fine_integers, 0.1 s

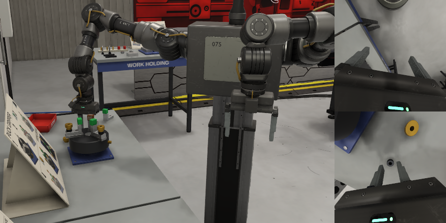R 127 -625 41, 0 0 -100, 5 -100 0, 36. L 534 86 256, 0 0 -100, 0 100 0, 110. Base. Camera 1514 97 651, -92 -23 -33, -25 97 1
12738,-62474,4084,31389,790,-11,3567,53441,8616,25594,-3,-31410,-19,11000,0,0,0

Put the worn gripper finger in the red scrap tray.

13841,-61623,9213,31388,940,-14,3567,53423,8687,25602,-1,-31413,-2,11000,5,1,0
